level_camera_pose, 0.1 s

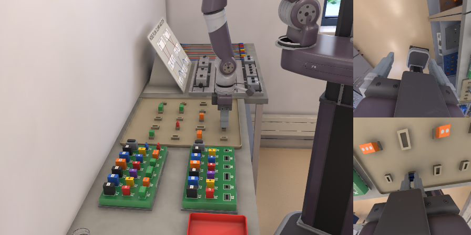R 148 609 1111, 0 100 0, 12 0 99, 13. L 418 450 539, 0 100 0, -81 0 59, 94. Base. Camera 644, -2 46 89, 100 4 0
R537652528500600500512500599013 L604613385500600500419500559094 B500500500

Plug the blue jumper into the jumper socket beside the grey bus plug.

R537647527500600500512500599000 L605613385
